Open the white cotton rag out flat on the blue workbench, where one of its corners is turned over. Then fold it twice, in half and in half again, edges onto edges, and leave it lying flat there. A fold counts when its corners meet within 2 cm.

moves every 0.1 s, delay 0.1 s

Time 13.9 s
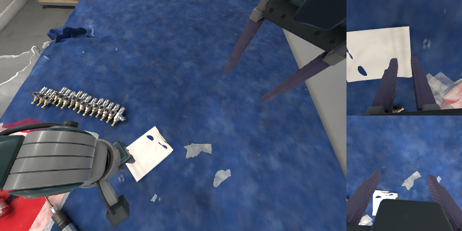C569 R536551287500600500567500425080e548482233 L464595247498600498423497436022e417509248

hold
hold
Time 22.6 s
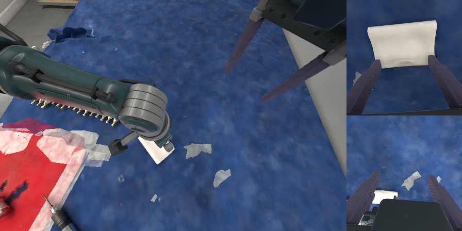C569 R536551287500600500567500425080e548482233 L489601268500600500436500577080e439518277

L502508502
L501506501
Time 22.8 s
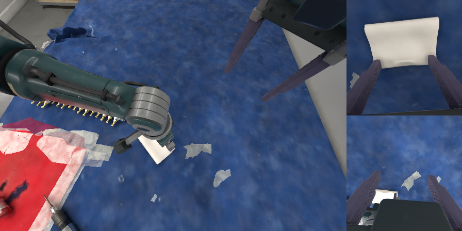C569 R536551287500600500567500425080e548482233 L490604269500600500436500577080e441518276

L501504501
L501503501
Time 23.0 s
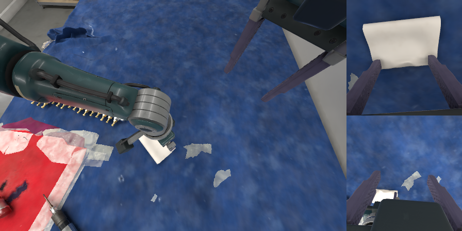C569 R536551287500600500567500425080e548481233 L490605269500600500436500577080e442518276

L500502501500500500500
L498493500e497498506
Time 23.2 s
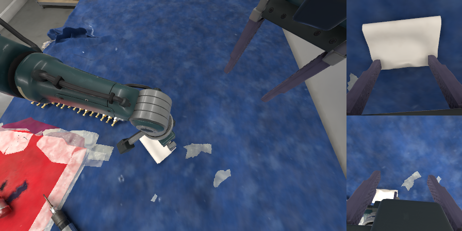C569 R536551287500600500567500425080e548482233 L491605269500600500436500577080e442519276

L497484502
L493478505
